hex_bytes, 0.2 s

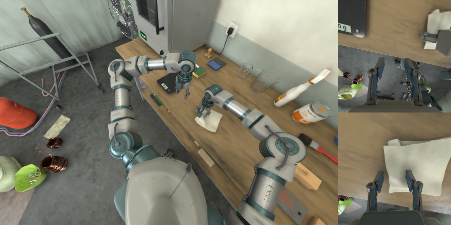R 215 663 339, 0 100 0, 84 0 -55, 52. L 74 530 392, 0 100 1, 75 0 -66, 48. Base. Camera 1589, 0 89 46, 100 0 0

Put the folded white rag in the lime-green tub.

7FC801822800800800752800800800800800800810800800800
